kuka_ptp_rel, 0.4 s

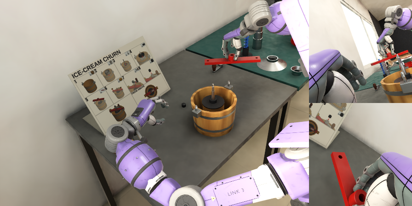R joints 141 43 -75 103 -108 94 -121, 582 -150 994, 0 -1 -100, 100 -5 0, 21, tips 15 28 124, 23 63 125, 7 65 125, -10 43 56. L joints 90 52 -25 70 135 -81 -54, 580 251 942, 4 -74 -67, -36 61 -70, 37, tips 15 -21 124, 24 -72 125, 6 -72 125, -10 -40 66. Torso joints 245. Base. Camera -19 678 1557, 66 -44 -61, -64 -76 -14

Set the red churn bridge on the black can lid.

R: PTP_REL {A1 -0.21, A2 -3.64, A3 2.06, A4 0.64, A5 3.33, A6 -2.81, A7 -6.18}
R: GRIP(6.5)
L: GRIP(36.9)
